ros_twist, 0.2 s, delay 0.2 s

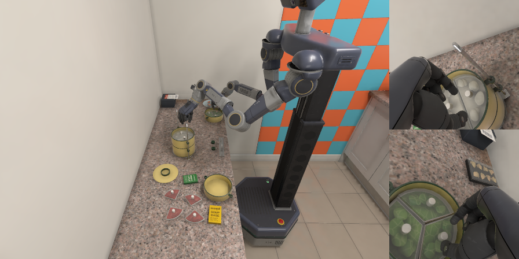R 373 -379 70, 0 0 -100, 87 -50 0, 16, tips 15 25 124, 15 68 125, 6 44 75, -10 40 66, -21 39 60. L 579 -11 194, 0 0 -100, -91 -41 0, 16, tips 15 -25 124, 15 -69 125, 7 -43 74, -10 -40 66, -22 -39 60. Base. Camera 474 1012 872, 4 -81 -58, -100 -3 -3

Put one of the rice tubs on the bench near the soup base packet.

right_twist: {linear: {x: 0.000, y: 0.000, z: 0.000}, angular: {x: 0.00, y: 0.00, z: 0.00}}
right_gripper: {position: 0.016}
right_thumb: {thumb_x: 0.000, thumb_y: 0.000, thumb_z: 0.000}
right_index: {index_x: 0.000, index_y: 0.000, index_z: 0.000}
right_middle: {middle_x: 0.000, middle_y: 0.000, middle_z: 0.000}
right_ring: {ring_x: 0.000, ring_y: 0.000, ring_z: 0.000}
right_little: {little_x: 0.000, little_y: 0.000, little_z: 0.000}
left_twist: {linear: {x: 0.038, y: 0.016, z: -0.083}, angular: {x: 0.00, y: 0.00, z: 0.00}}
left_gripper: {position: 0.016}
left_thumb: {thumb_x: 0.000, thumb_y: 0.000, thumb_z: 0.000}
left_index: {index_x: 0.000, index_y: 0.000, index_z: 0.000}
left_middle: {middle_x: 0.000, middle_y: 0.000, middle_z: 0.000}
left_ring: {ring_x: 0.000, ring_y: 0.000, ring_z: 0.000}
left_little: {little_x: 0.000, little_y: 0.000, little_z: 0.000}
cmd_vel: {linear: {x: 0.000, y: 0.000}, angular: {z: 0.00}}
